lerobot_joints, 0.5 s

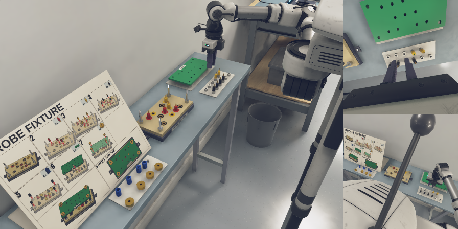R joints 86 100 -80 119 -76 93 -146, 618 -177 104, 0 0 -100, 0 -100 0, 22. Torso joints 631. Base. Camera 176 874 710, 41 -67 -61, -86 -51 -1
{"j1.pos": 86.0, "j2.pos": 100.2, "j3.pos": -80.4, "j4.pos": 118.6, "j5.pos": -76.4, "j6.pos": 93.0, "j7.pos": -146.4, "grip.pos": 20, "t1.pos": 631.5, "forward.pos": 0.0, "left.pos": 0.0, "turn_left.pos": 0.0}

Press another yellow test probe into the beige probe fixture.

{"j1.pos": 90.6, "j2.pos": 95.2, "j3.pos": -87.2, "j4.pos": 117.8, "j5.pos": -84.2, "j6.pos": 89.8, "j7.pos": -152.9, "grip.pos": 20, "t1.pos": 631.4, "forward.pos": -0.1, "left.pos": 0.2, "turn_left.pos": 0.0}
